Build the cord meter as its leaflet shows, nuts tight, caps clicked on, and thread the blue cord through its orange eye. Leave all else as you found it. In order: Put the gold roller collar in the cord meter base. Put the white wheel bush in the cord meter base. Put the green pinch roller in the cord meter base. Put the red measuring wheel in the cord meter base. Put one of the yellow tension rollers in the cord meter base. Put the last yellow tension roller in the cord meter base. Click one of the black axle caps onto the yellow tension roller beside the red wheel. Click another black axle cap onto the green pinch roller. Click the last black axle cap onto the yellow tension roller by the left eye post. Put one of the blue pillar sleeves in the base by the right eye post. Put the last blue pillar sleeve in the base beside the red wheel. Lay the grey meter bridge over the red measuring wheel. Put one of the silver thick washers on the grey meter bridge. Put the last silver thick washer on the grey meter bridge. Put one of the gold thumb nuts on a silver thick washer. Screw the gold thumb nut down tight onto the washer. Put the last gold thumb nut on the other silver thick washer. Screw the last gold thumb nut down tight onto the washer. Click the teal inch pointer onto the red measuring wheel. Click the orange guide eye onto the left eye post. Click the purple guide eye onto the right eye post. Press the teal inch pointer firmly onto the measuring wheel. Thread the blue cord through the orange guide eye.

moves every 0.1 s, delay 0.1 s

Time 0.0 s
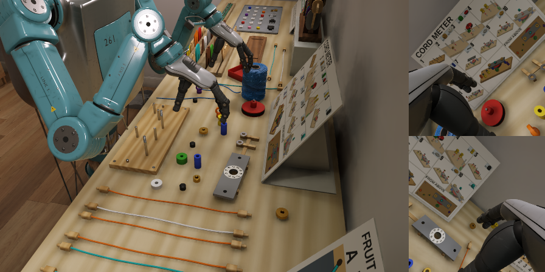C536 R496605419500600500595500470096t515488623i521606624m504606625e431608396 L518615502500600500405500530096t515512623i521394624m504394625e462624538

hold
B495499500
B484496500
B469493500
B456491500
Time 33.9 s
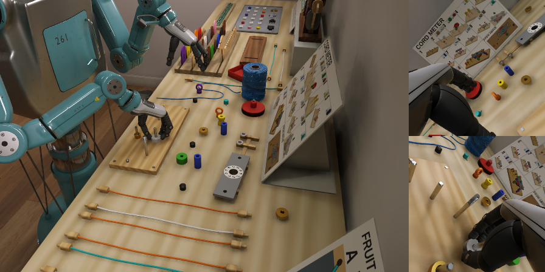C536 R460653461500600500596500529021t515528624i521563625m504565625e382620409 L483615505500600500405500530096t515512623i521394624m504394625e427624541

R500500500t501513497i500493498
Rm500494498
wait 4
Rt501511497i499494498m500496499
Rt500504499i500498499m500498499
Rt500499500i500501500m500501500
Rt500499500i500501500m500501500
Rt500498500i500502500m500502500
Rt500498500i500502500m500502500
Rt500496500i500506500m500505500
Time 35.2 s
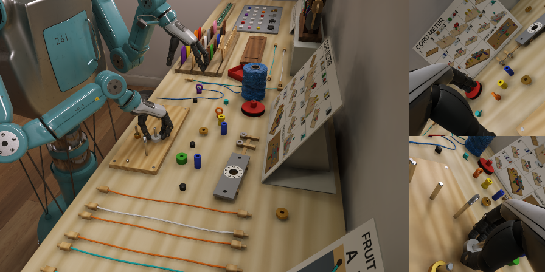C536 R460653461499600500596500529025t515526625i522565625m504567625e382620409 L483615505500600500405500530096t515512623i521394624m504394625e427624541

Rt500497500m500503500
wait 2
Rt500499500i500502500m500501500
Rt500497500i500504500m500503500
R500499500
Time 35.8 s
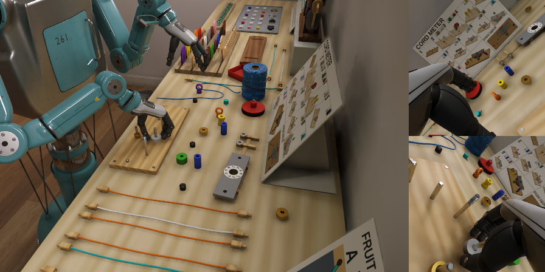C536 R460653461499600500596500529033t515523624i522571625m504571625e382620409 L483615505500600500405500530096t515512623i521394624m504394625e427624541

hold
hold
hold
R500499500
hold
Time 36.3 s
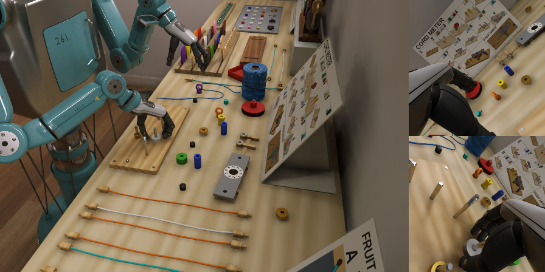C536 R460652461499600500596500529038t515520624i522574625m504574625e382620409 L483615505500600500405500530096t515512623i521394624m504394625e427624541

hold
hold
R500495500
R500489500
R500481500
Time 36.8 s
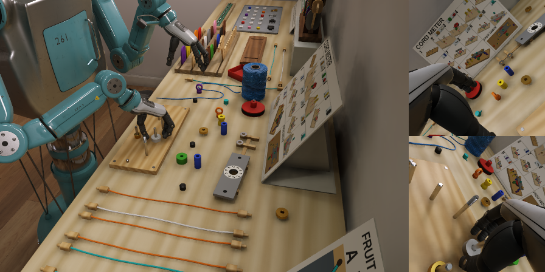C536 R460651461499600500596500529038t515520624i522574625m504574625e383620409 L483615505500600500405500530096t515512623i521394624m504394625e427624541

R500476499
R501473499
R503473498t500498500i500501500m500501500
R508478492500498500500
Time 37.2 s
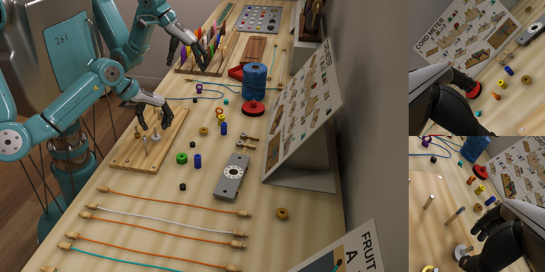C536 R460642461500600500596500529039t515520624i522574625m504574625e386619409 L483615505500600500405500530096t515512623i521394624m504394625e427624541

R513486485500496500500i500502500m500502500
R517494480500495500500t500498500m500502500
R520498477500494500500i500502500m500502500
R521500476500493500500t500497500m501502500
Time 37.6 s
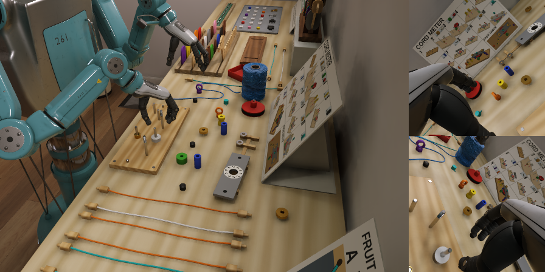C536 R465635457500600500594500533042t515519624i522576625m504575625e391615405 L483615505500600500405500530096t515512623i521394624m504394625e427624541

R522500475500493499500
R522502476500494499500m500501500
R520505479500495500500
R516512484500496500500
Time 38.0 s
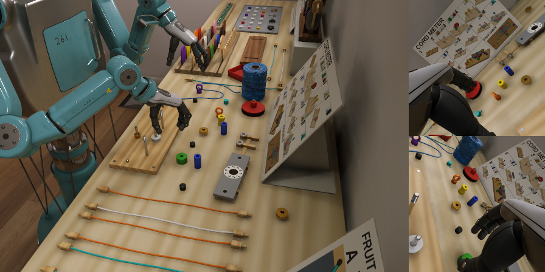C536 R475635445500600500590500543046t515516624i522577625m504577625e394610401 L483615505500600500405500530096t515512623i521394624m504394625e427624541

R512518489500497499500
R507522494
R505522498
R503517500
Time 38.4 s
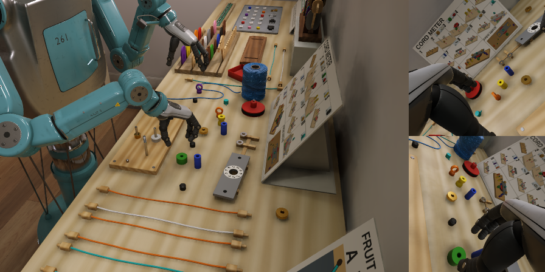C536 R480642440500600500588500547047t515516624i522577625m504578625e395610400 L483615505500600500405500530096t515512623i521394624m504394625e427624541

R502511500
R500506499
hold
R500500500
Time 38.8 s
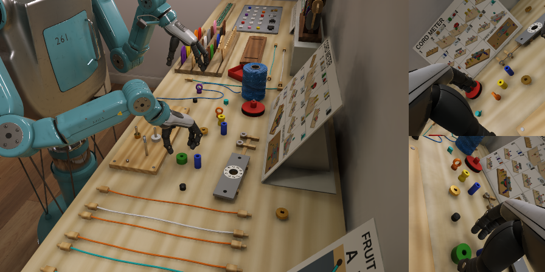C536 R481648440500600500588499547047t515516624i522577625m504578625e395611402 L483615505500600500405500530096t515512623i521394624m504394625e427624541

hold
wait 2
R500502500
R499503500
R499505500
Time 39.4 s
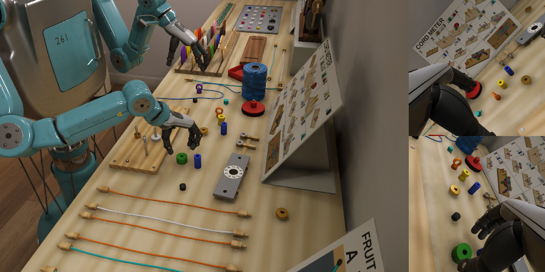C536 R481648440501600500588499547047t515516624i522577625m504578625e395611402 L483615505500600500405500530096t515512623i521394624m504394625e427624541

R499507499
R499508500
R499508500
R500508500
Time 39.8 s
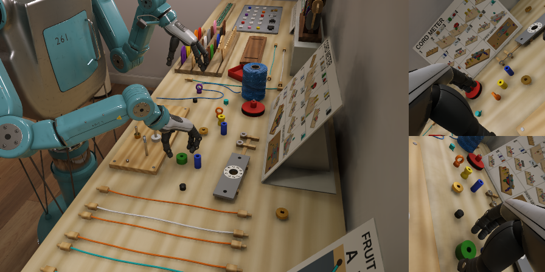C536 R481651440501600500588499547047t515516624i522577625m504578625e394612402 L483615505500600500405500530096t515512623i521394624m504394625e427624541

R500509500
R500508500
R500507500
R500505500
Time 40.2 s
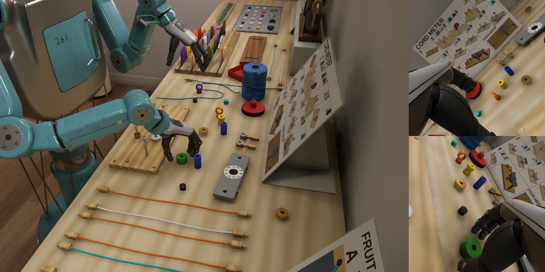C536 R481654440501600500588499547047t515516624i522577625m504578625e393612403 L483615505500600500405500530096t515512623i521394624m504394625e427624541

R500503500
hold
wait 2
Rt501506500i499495500m500495500
hold
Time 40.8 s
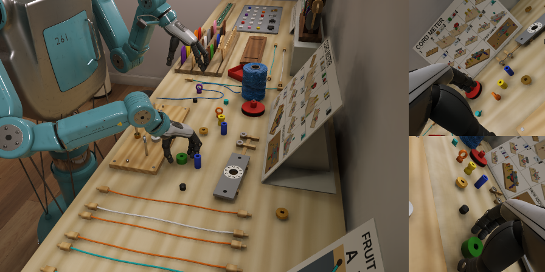C536 R481656440501600500588499547047t515516624i522577625m504578625e393613403 L483615505500600500405500530096t515512623i521394624m504394625e427624541

Ri500495500m500495500
Rt500505500i500495500m500495500
Rt500504500i500495500m500495500
Rt500504500i500495500m500495500
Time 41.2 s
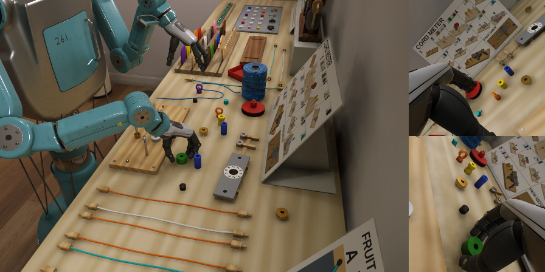C536 R481656440501600500588499547034t515522625i521571625m504571625e393613403 L483615505500600500405500530096t515512623i521394624m504394625e427624541

Rt500505500i500495500m500495500
Rt500505500i500495500m500494500
Rt499500500i500495500m500499500
Rt500504499i500498499m500498499
